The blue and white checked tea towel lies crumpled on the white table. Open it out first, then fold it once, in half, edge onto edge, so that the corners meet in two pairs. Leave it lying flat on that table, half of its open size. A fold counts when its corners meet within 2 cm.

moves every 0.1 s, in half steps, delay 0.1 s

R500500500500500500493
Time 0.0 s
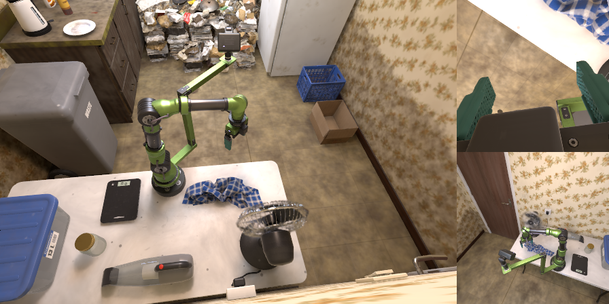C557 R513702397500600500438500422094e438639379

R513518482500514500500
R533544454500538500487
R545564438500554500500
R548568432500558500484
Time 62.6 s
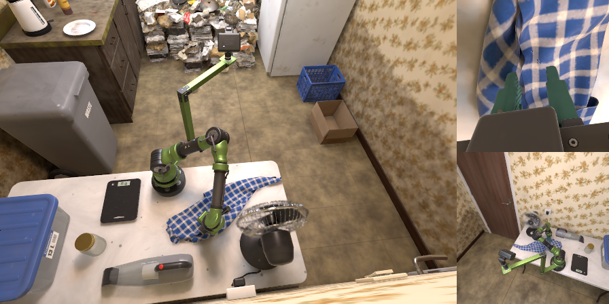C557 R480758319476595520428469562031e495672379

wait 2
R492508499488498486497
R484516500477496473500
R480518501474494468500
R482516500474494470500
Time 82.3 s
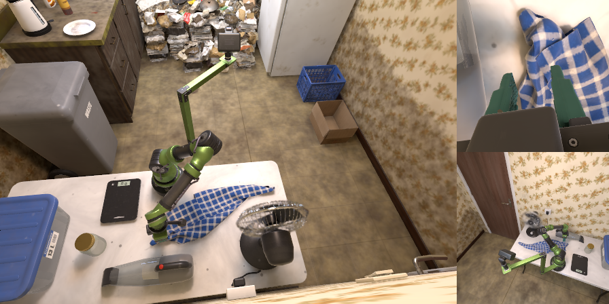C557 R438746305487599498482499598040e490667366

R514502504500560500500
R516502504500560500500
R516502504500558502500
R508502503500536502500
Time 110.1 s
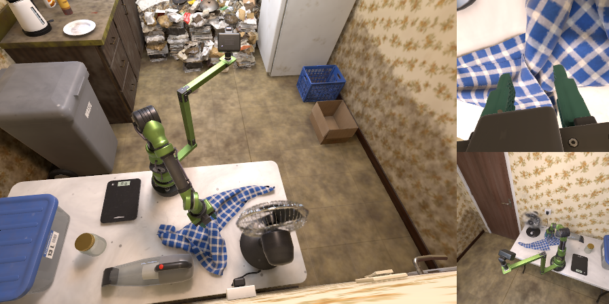C557 R486741318524597500426518435046e438639371

R484510502505438493500
R482512502505438493500
R482512502505438493500
R484510500505442493500
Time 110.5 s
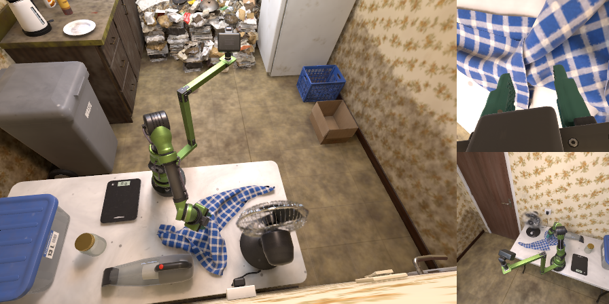C557 R482743319526595516462525411046e447641368

R490506501503462496500
hold
hold
hold
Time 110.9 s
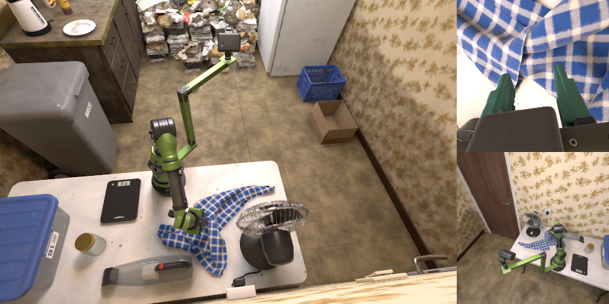C557 R480744319523594525489528405046e451642364

R505506509495512505497
R511514520492522513496
R513516524490528517500e494494531
R513516524489528519500e496496530
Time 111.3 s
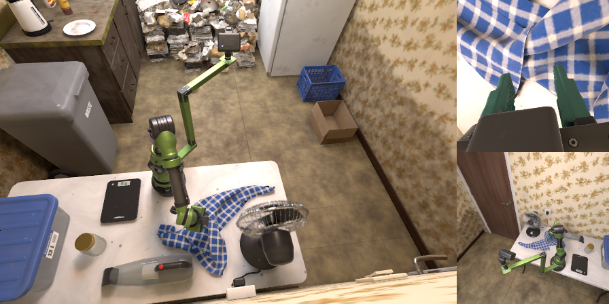C557 R482746321520596519478523405045e450641368

R515516524490528517500
R513516524490528517497
R511514524492528517500
R511516524492528517500
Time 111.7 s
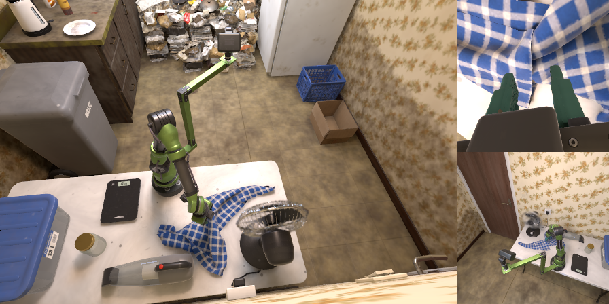C557 R484750327510599508456512411039e450641373

R508526517492520513500
R506534513495512507500
R503538506499506504500
R500538502
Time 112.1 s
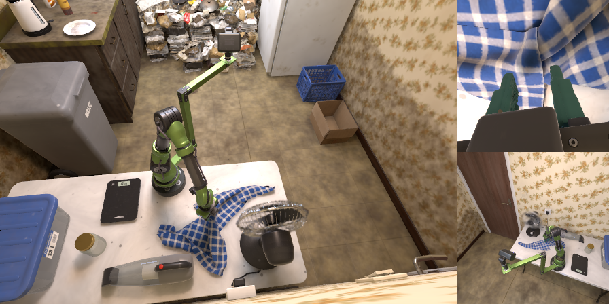C557 R486755330502600503444504417039e457643375

R500536500
R500530500
R500518500
R500506500500500500497
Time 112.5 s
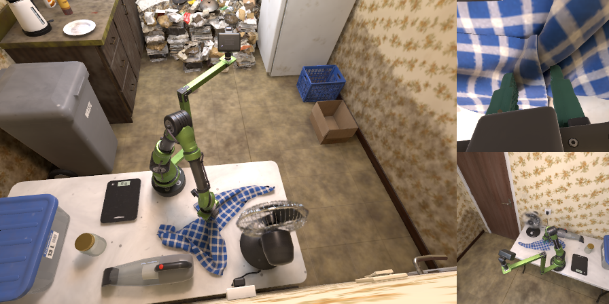C557 R486762330502600503444504417039e462645373

hold
hold
R500500500500500500509
hold
hold
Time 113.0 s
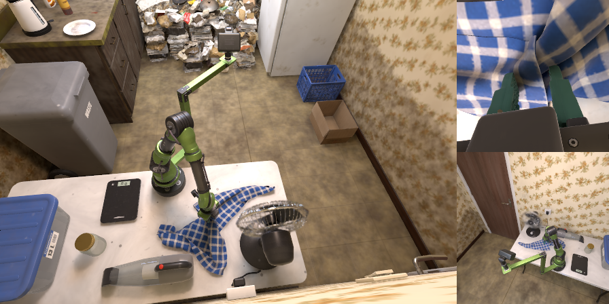C557 R486763330502600503444504417036e463646373

hold
hold
R503500505500500500490
R507498509500500500490
R507496511500500500490
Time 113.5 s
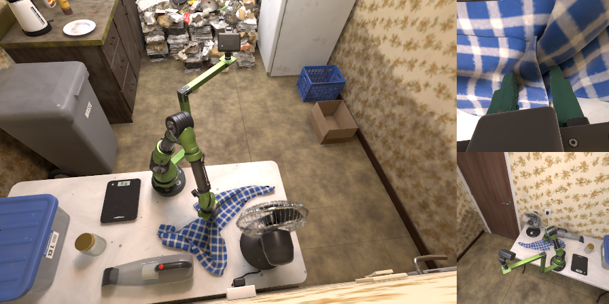C557 R486763331502600503444504417038e463646373

R507494511500500500490
R505496507500500500490
R502500502500500500490
R500500500500500500488
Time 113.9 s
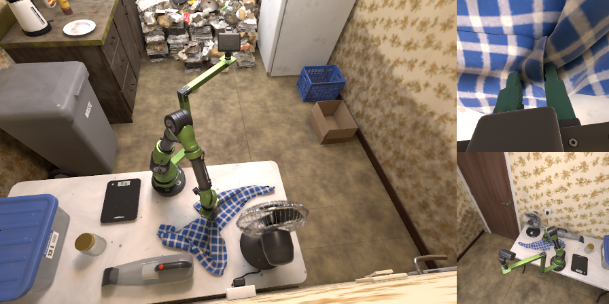C557 R487762332502600503444504417028e462645374

R500500500500500500478
hold
hold
hold
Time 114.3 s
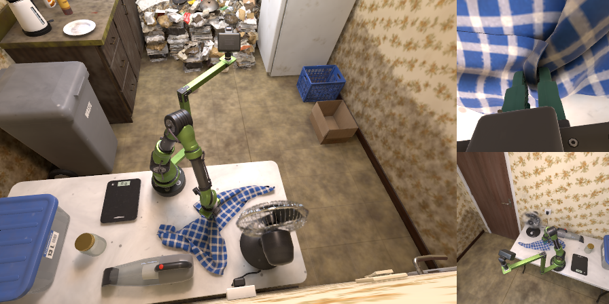C557 R488762332502600503444504417011e462645374

R500496502
R499478508
R498458516
R497448520
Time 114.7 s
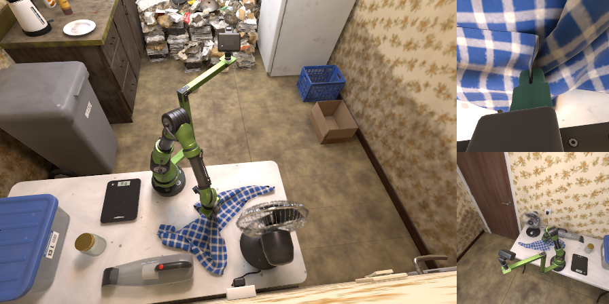C557 R487757334502600503444504417002e456643376

R497452520
R498470512
hold
hold
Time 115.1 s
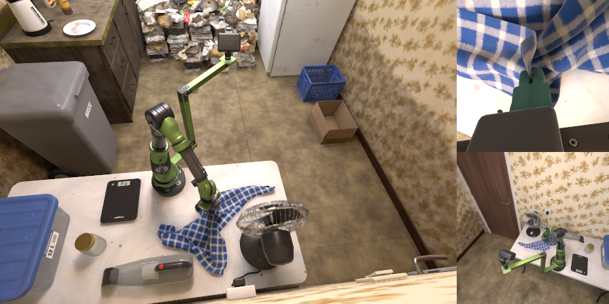C557 R487751337502600503444504417002e447640376

hold
hold
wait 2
R509466511496486497500
R517432525493472495500
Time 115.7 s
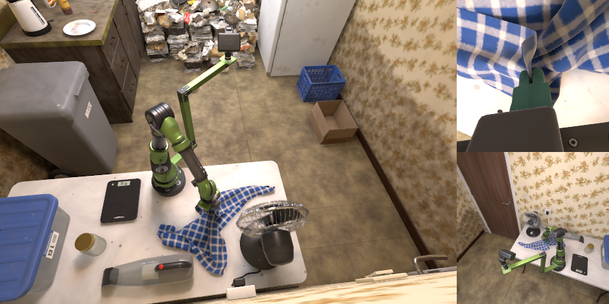C557 R487750337502600503445503417002e447640376

R520416529491466493500e387494470
R520416529491466493500e411500486
R519414527491466493500e430504496
R520416529491464495500e442506494
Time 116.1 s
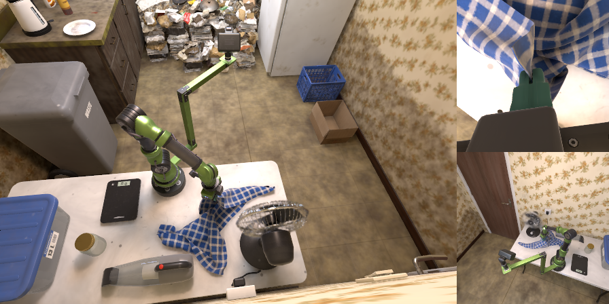C557 R492730343508600496470499405002e422639371

R521418527491464495500
R523416525489464492500
R523414521488466486500
R524414517484468482500e460510499
